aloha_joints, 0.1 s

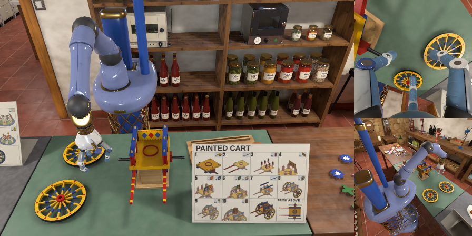R joints 4 44 6 81 -6 55 87, 607 -1 184, 0 -1 -100, 11 -99 1, 78, tips 0 -47 147, 41 24 146, -41 23 146. Torso joints 595. Base. Camera 1360 317 937, -80 1 -60, 2 100 -2
[0.065, 0.775, 0.105, 1.408, -0.100, 0.966, 1.526, 0.55, 0.000, -0.047, 0.147, 0.041, 0.024, 0.146, -0.041, 0.023, 0.146, 0.595, 0.000, 0.000, 0.000]

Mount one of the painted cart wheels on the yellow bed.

[0.104, 0.873, 0.086, 1.344, -0.123, 0.927, 1.460, 0.55, 0.000, -0.048, 0.147, 0.041, 0.023, 0.146, -0.041, 0.023, 0.147, 0.595, 0.000, 0.000, 0.000]
